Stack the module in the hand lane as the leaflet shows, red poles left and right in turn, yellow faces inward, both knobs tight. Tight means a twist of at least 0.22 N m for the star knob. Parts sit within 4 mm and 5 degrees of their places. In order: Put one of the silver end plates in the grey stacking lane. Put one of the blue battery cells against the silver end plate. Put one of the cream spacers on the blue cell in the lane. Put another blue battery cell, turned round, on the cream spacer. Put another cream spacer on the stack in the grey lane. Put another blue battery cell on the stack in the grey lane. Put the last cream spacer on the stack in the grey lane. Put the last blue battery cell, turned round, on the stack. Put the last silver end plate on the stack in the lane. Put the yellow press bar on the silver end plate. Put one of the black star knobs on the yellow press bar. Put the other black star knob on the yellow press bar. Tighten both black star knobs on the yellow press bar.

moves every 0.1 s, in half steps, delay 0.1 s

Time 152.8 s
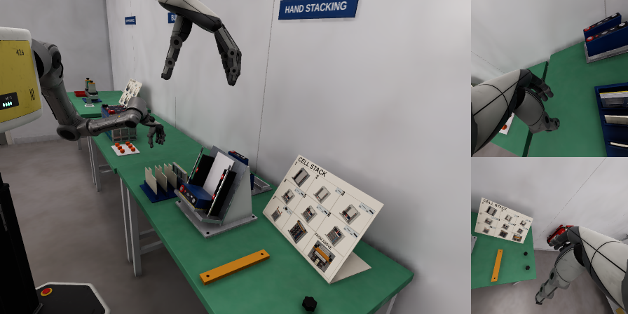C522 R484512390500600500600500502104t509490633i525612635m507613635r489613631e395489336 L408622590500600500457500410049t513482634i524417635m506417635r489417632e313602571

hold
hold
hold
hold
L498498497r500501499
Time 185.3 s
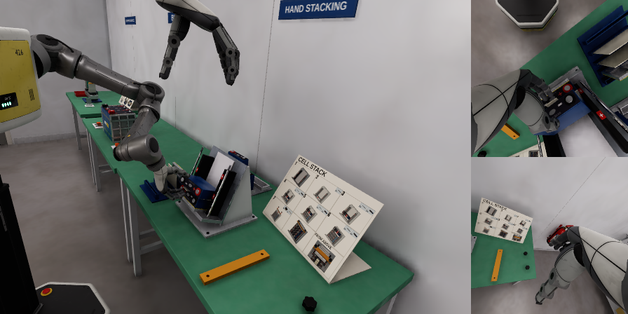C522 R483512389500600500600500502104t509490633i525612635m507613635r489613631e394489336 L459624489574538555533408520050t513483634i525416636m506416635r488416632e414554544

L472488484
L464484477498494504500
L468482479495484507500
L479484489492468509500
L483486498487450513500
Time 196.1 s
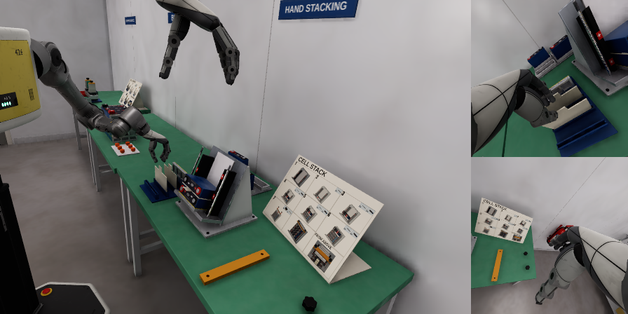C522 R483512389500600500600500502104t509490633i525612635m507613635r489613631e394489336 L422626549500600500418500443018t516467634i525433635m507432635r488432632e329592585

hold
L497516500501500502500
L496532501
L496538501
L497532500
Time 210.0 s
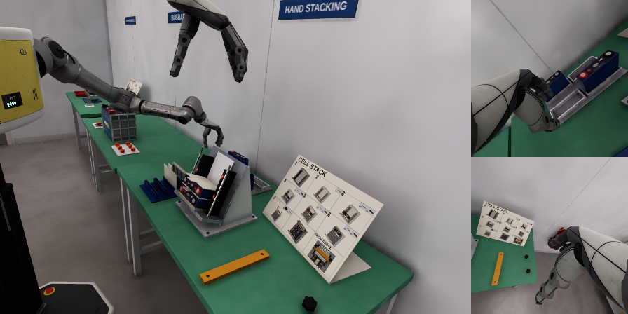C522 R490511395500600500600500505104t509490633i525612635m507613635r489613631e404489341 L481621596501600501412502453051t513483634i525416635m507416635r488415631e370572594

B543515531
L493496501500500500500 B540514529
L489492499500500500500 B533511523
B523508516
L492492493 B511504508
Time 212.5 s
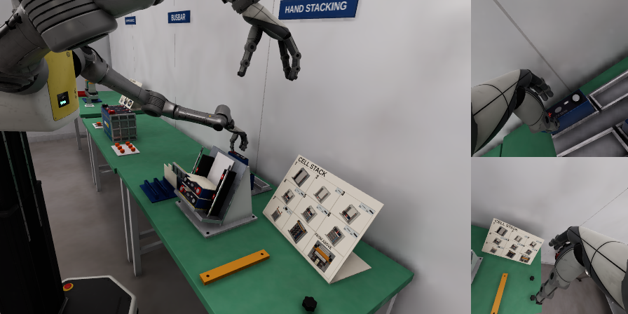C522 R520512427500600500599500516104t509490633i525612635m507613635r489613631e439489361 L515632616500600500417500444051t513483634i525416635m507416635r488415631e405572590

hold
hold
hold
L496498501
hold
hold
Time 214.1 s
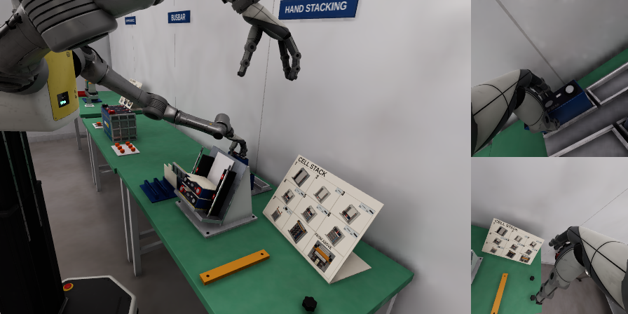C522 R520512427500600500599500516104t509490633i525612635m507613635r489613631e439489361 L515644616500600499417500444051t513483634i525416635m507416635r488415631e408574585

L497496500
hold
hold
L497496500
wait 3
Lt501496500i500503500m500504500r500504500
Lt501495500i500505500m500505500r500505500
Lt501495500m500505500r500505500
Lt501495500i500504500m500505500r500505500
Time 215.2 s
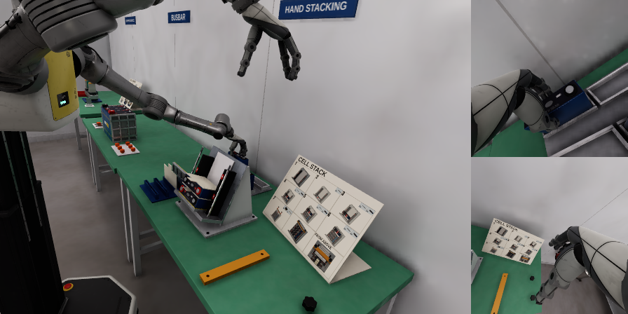C522 R520512427500600500599500516104t509490633i525612635m507613635r489613631e439489361 L515644616500600499417500444045t514480634i525418635m507419635r488418631e408574585

Lt501496500i500504500m500505500r500505500
Lt501496500i500504500m500505500r500505500
Lt500501500i500504500m499500500r500505500
Lt500499499i499500500m500501499r500501500
Lt501482496i499508498m500505498r500503499
Lt504466489i498516495m500510496r500505498
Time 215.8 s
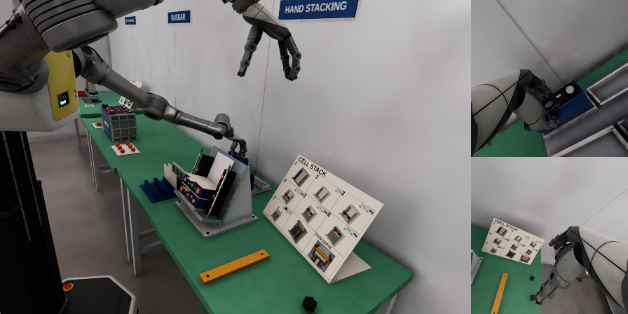C522 R520512427500600500599500516104t509490633i525612635m507613635r489613631e439489361 L515644616500600499417500444036t514476634i524424635m507424635r488424632e408574585

Lt505457483i498523493m499514496r500507498
Lt505459483
Lt504459483
Lt504459483m500514495
Lt504459483
Lt504459483
L497488500t504459483
L497472500t504459483
L497456500502498499500t504459483
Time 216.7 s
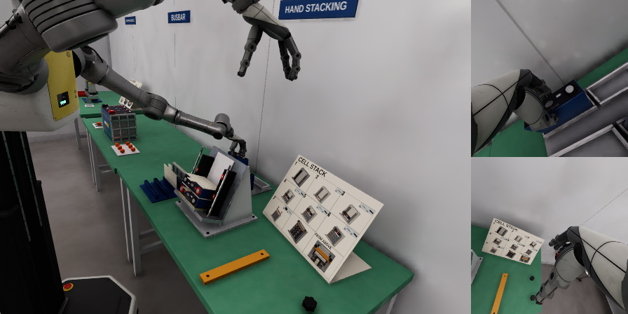C522 R520512427500600500599500516104t509490633i525612635m507613635r489613631e439489361 L515644616500600499417500444033t515474634i524425635m507424635r488424631e408574585

L496444498503498495500t504459483
L492440493507494489500t504459483e482498522
L490432485512490483500t504459483e472508522
L488410469517488479500t504459483
L484396454518486478500t504459483
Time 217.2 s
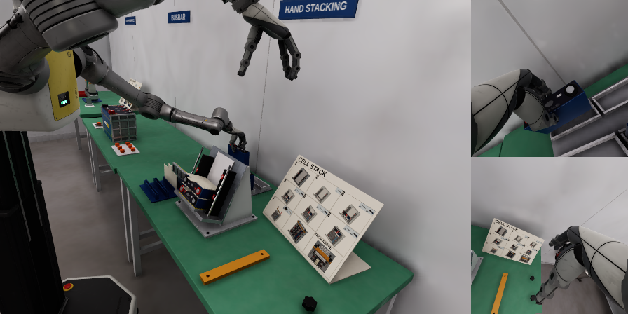C522 R520512427500600500599500516104t509490633i525612635m507613635r489613631e439489361 L514631615508599506421510440033t515474634i524425635m507425635r488424631e401575591

L481388444518486478500t504459483
L479392435515488480500t503459483
L479396430515490483500t503459483
L478402426513492485500t503459483e510504487
L478404423513492487500t503459483e515502483
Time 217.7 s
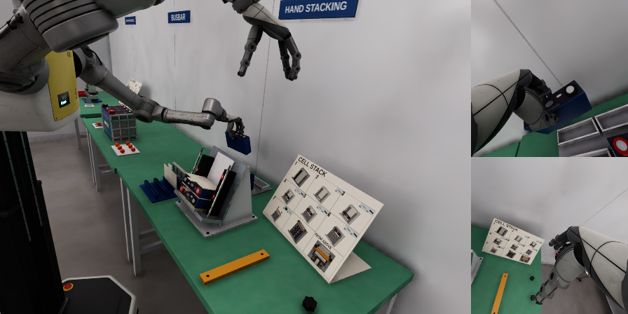C522 R520512427500600500599500516104t509490633i525612635m507613635r489613631e439489361 L510606601524595522431533435033t515474634i524425635m507425635r488425631e394580592

L474408419511492489500t503459483e523502477
L472412415511494489500t503459483e527502473
L471416414513496490500t503459483e529500472
L471420411513496490500t503459483e534500466
L467424406511496491500t503458483e536500462
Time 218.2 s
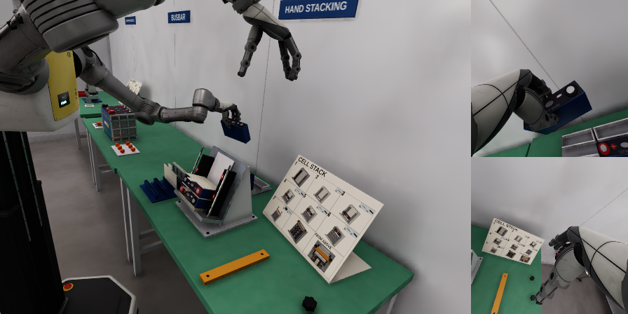C522 R520512427500600500599500516104t509490633i525612635m507613635r489613631e439489361 L504586581532589533439546435033t515474634i524425635m507425635r488425631e397581588

L463428404510498490500t503458483m499513496e538500458
L461434401511498491500t503458483e537500456
L460440400511498491500t503458483e537502446
L457446396511500491500t503458483m500513495e528520422
L453456395511502491500t503458483e514542401
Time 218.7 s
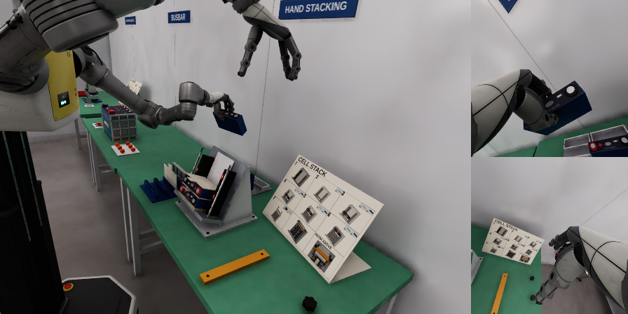C522 R520512427500600500599500516104t509490633i525612635m507613635r489613631e439489361 L495569555539582542445558439033t514474634i524425635m506425636r488425631e406584573

L449468393513502490500t502458483e500552383
L446476392513502490500t502458483e488552385
L445486393513502490500t502458483e488538403
L443496395510504490500t502458483
L441508396510504490500t502458483e472534428
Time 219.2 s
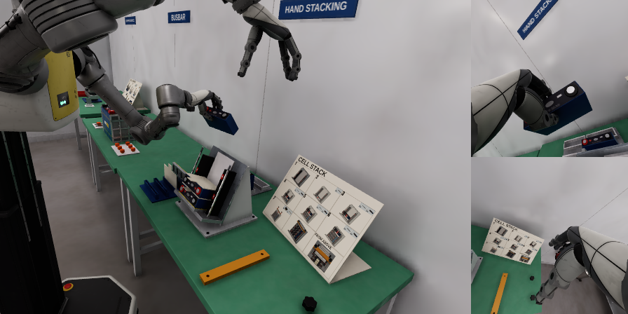C522 R520512426500600500599500516104t509490633i525612635m507613635r489613631e439489361 L483565531546575548449567446033t514474634i524426635m507425636r488425631e405594552

L440522400510506490500t502458483e450542420
L439534403511508491500t502458483e438544424
L440542407513508490500t502458483e435540439
L439550413511508489500t502458483
L442560419510510490500t502458483
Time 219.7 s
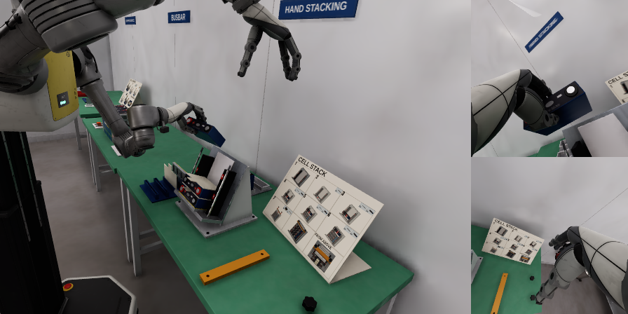C522 R520512427500600500599500516104t509490633i525612635m507613635r489613631e439489362 L470573507555566551452575454033t514474634i524426635m507425636r488425631e392603534

L444570425508512491500t502458483i499521493
L448578434508512491500t502458483
L456582443510512490500t502458483e445522498
L469576461510514490500t502458483e459516509
L487562480508514491500t502458483m499512495
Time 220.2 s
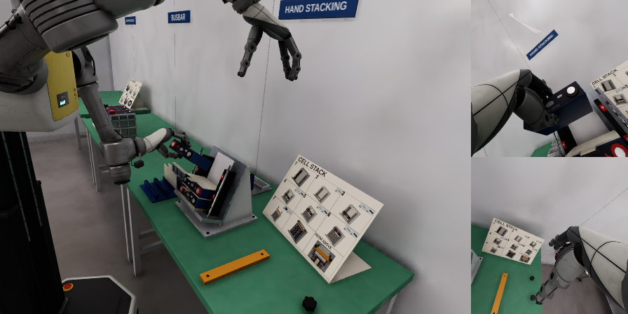C522 R520512427500600500599500516104t509490633i525612635m507613635r489613631e439489362 L458593490565557550455582465033t514475634i525426635m507426636r488425631e378610530

L498540497505512493500t502457482i498520493
L501516502t502457482
Lt502457482
Lt502457483
L493492498500500497500t502457483
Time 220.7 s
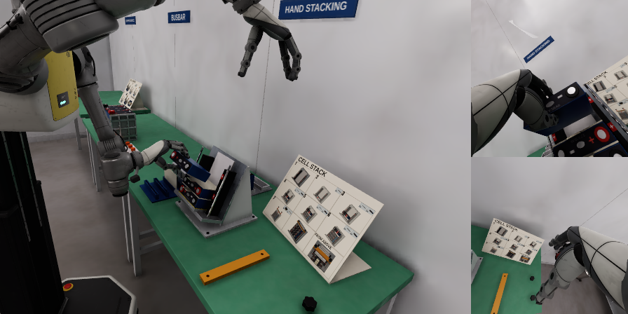C522 R520512427500600500599500516104t509490633i525612635m507613635r489613631e439489362 L458600489570554547455584470033t514476634i526427635m506426635r488425631e374611534

Lt502457483
Lt502457483
L497500502501502494500t502457483
L497510505499506488500t502457483
L498522507500508484500t502457483m500511496
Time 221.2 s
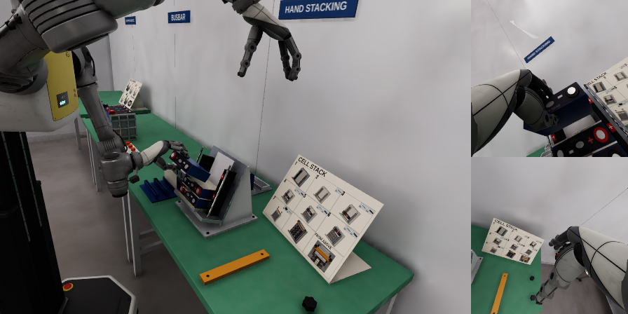C522 R520512427500600500599500516104t509490633i525612635m507613635r489613631e439489362 L458601488571553546457585470033t514476634i526427635m506426635r488425631e374611534

L502532509502508483500t502457483
L505534509505504483500t502457483
L507530509506502485500t502457483
L507524509507500489500t502457483
L506520508505500491500t502457483
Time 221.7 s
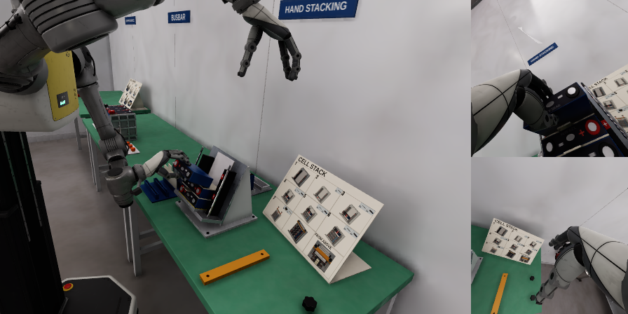C522 R520512427500600500599500516104t509490633i525612635m507613635r489613631e439489362 L461610490579543544466590474033t514476634i526427635m507426635r488425631e374611540

L505514506505500493500t502457483
L503512508503502495500t502457483i497519493
L503510508t502457482
Lt502456482r501506499
Lt502457482
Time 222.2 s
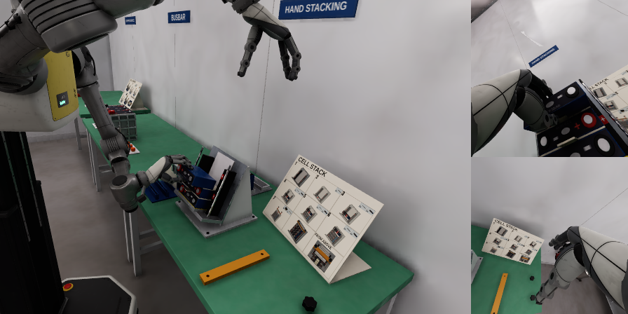C522 R520512427500600500599500516104t509490633i525612635m507613635r489613631e439489362 L463614492581538545470592477033t514475634i526427635m507426635r488425631e375611541

Lt502457482
Lt502457482
L496498501500498500500t502457482r500507498
L496498501500496500500t502457483
L496496501501496502500t502457482i497520493
L494496502501496502500t502457482
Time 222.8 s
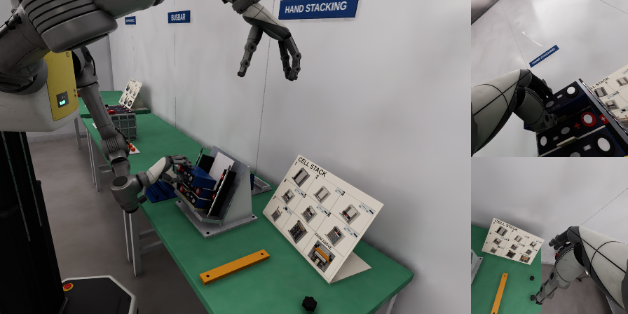C522 R520512427500600500599500516104t509490633i525612635m507613635r489613631e439489362 L463614492580538547470592477033t514475634i526427635m507426635r489425631e375611540

Lt502457482
Lt502457483
Lt502457483
Lt502457483
Lt502457482
Lt502457482
Lt502457483
L492498503t502457483
L492498506t502457483
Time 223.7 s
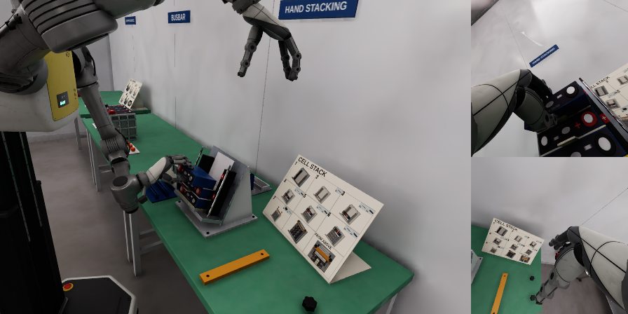C522 R520512427500600500599500516104t509490633i525612635m507613635r489613631e439489362 L463614492579538548470592477033t514475634i525427635m507426635r489425631e375611539

Lt502457483
Lt502457483
L492496503t502457483
Lt502457483
Lt502457483
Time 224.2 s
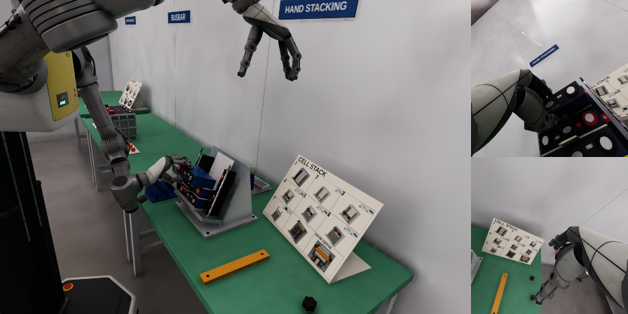C522 R520512427500600500599500516104t509490633i525612635m507613635r489613631e439489362 L462614493579538548469592477033t514475634i525427635m507426635r489425631e375611540

Lt502457483
L496494501t502457483
Lt502457483
Lt502457483
Lt502457483
L496494501t502457483
Lt502457483
Lt502457483
Lt502457483
L497498502t501468490i499514496m500508497r500505499
Lt500490498i500504499m500502499r500501500
L496498501500500500500t500501500i500499500m500499500r500499500
hold
Li499499500m500499500r500499500
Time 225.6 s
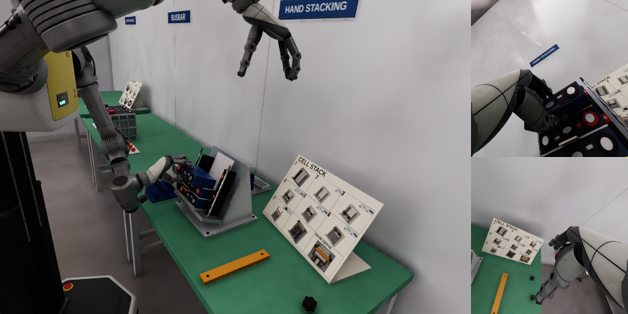C522 R520512427500600500599500516104t509490633i525612635m507613635r489613631e439489362 L462614493579538548470592477035t514477634i526426635m507425635r489425632e375611540

Lt500500499m500499500r500499500
Lt500502500i500497500m500497500r500497500
Lt499506499i500492500m500494500r500493500
Lt499506500i500491500m500493500r500493500
Lt500503500i500494500m500496500
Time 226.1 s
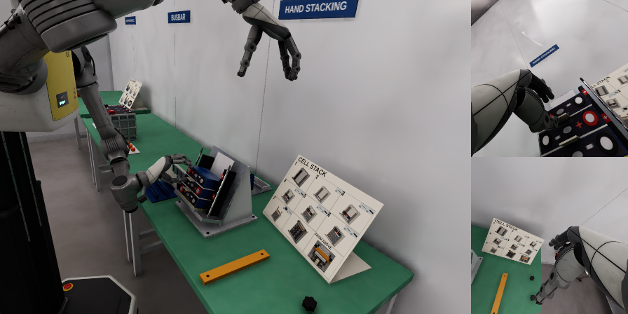C522 R520512427500600500599500516104t509490633i525612635m507613635r489613631e440489362 L462614493579538548469592477042t514480634i525422635m507421636r489421632e374611540

L494496499t500499501i500499501
L481490492
L466484483
L459482484497500505500t500499500i500501500
L462484494494500512500
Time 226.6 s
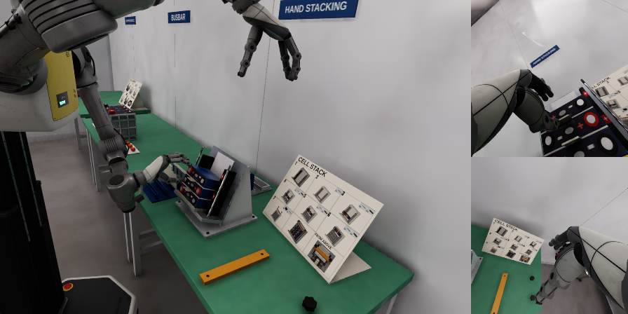C522 R520512427500600500599500516104t509490633i525612635m507613635r489613631e440489362 L459612491579538548469592477049t513482634i525417636m507417636r489416632e373611539

L465488520489498521500
L467496546484498528500
L467500569481500530500e454506549
L467504581481500530500e454504559
L470508592481498530500e451500561
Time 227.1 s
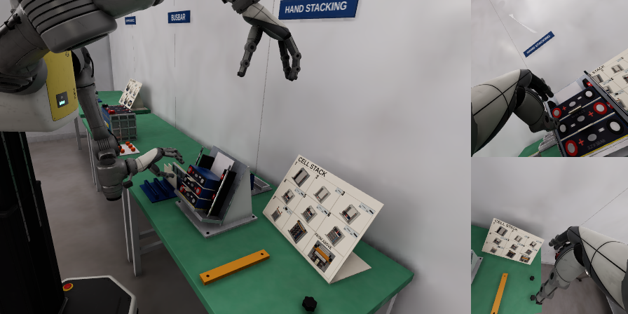C522 R520512427500600500599500516104t509490633i525612635m507613635r489613631e440489362 L450611497570558542452581467048t513481634i525417636m507417636r489416632e363614544

L473510595482498532500e450498559
L472510598482498532500e452492563
L471510599482498532500e454488564
L472512601482498532500e455484563
L474512599482498532500e458482560
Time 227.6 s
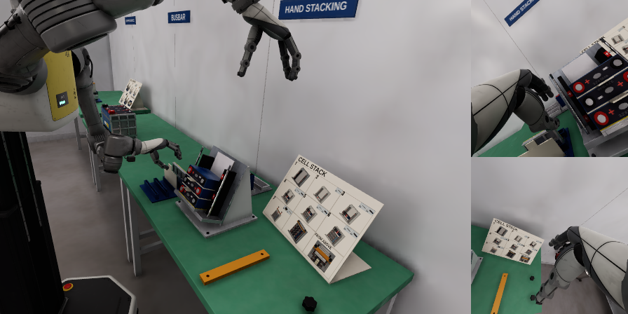C522 R520512427500600500599500516104t509490633i525612635m507613635r489613631e440489362 L442615523547584528430554454048t513481634i525417636m507417636r489416632e347611565

L475512598481496530500e466480560
L476514595481496530500e470476559
L476518593482498532500e474474558
L477518584482498532500e479474552
L481520570482498529500e489478541
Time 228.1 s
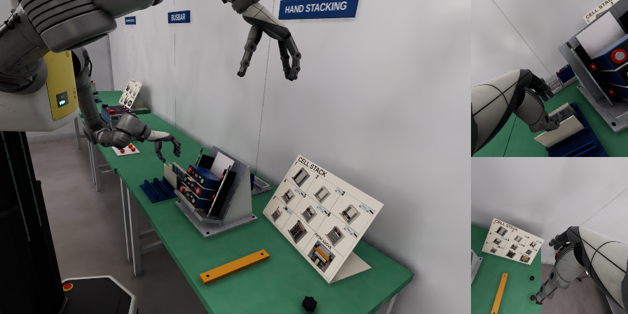C522 R520512427500600500599500516104t509490633i525612635m507613635r489613631e440489362 L435621546520597513419524446048t513481634i525417636m507417636r489416632e338605580

L486522557484498528500e497482532
L493520536487498523500e506488521
L496516518492500516500e510494510
L498510507496500508500
L497502502
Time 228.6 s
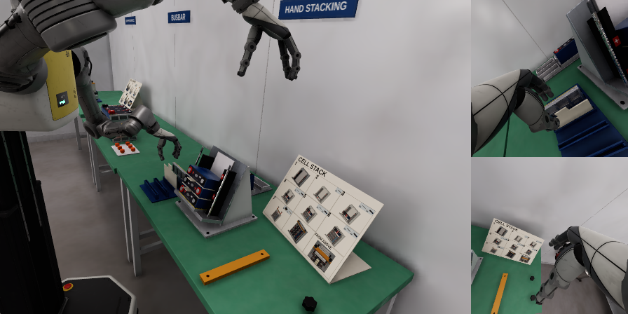C522 R520512427500600500599500516104t509490633i525612635m507613635r489613631e440489362 L432626556500600501417500444048t513481634i525417636m507417636r489416632e338602585

hold
hold
hold
hold
L498500501
L498502501
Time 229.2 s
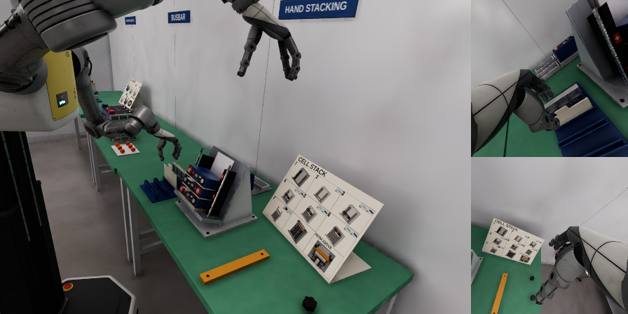C522 R520512427500600500599500516104t509490633i525612635m507613635r489613631e440489362 L432626556500600501418500443048t513481634i525417636m507417636r489416632e338602585

hold
hold
L497500500t500499500i500501500m499501500r500501500
L499514498t501496500i500505500m499504500r500504500
L500530497499500498500t501492500i500508500m500508500r500508500
L500536500t502490500i500510500m500510500r500510500
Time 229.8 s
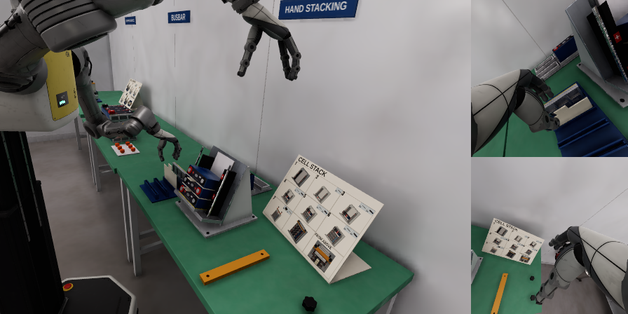C522 R520512427500600500599500516104t509490633i525612635m507613635r489613631e440489362 L432628556500600501418500443043t514479634i525420636m506420636r489418632e337603584

L498530501t502489500i500506500m500511500r500511500
L497526500t501496500i500507500m500506500r500506500
L497522500t501496500m500504500r500505500
L497514500t500497499i500504499m500502499
Lt501487496i499508497m500504498
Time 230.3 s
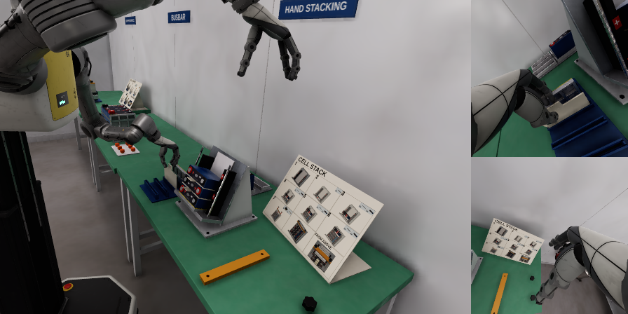C522 R520512427500600500599500516104t509490633i525612635m507613635r489613631e440489362 L432635556500600500418500443022t515469634i525431636m506431636r489430632e334603583

L498500501t500500499i500501500m500501500
Lt500496499i500503500m500502500
Lt500492498i500505499m500503499
Lt501487496i499508497
Lt499505502i500500501m500502501r500505500
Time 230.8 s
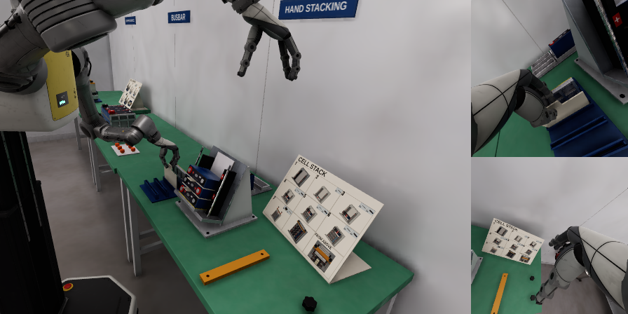C522 R520512427500600500599500516104t509490633i525612635m507613635r489613631e440489362 L432636556500600500418500443009t517461632i525437635m506435635r489432632e334603583

Li501495502m500502502r500506500
Lt498510503i501495502m500502501r500506500
Lm500505500r500506499
Lm500505500r500506500
Lm500505500r500506500
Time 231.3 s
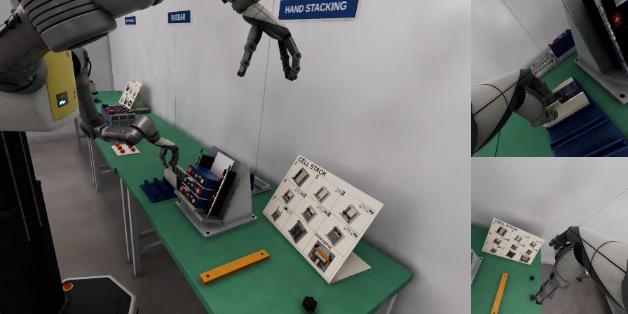C522 R520512427500600500599500516104t509490633i525612635m507613635r489613631e440489362 L432636556500600500418500443013t516466634i525434636m506439635r489439632e334603583

Lt500498500i500502500m500500499r500502500
Lt501492499i499505499m500500499
Lt500499500i500502500m500502500r500501500
Lt500497501i500504500
Lt500497500i500504500
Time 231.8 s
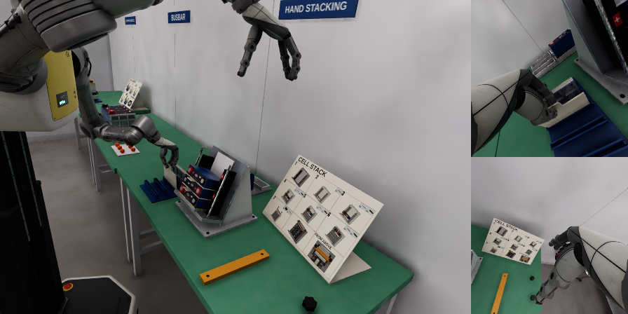C522 R520512427500600500599500516104t509490633i525612635m507613635r489613631e440489362 L432636556500600500418500443006t516462634i525437635m506443635r489444632e334603583

Lt501495500i500506500
Lt500498500i500506500
Lt500496499i500501499r500502500
Lt501491497i499502498m500503498r500503500
Lt501486495i498504497m500505498
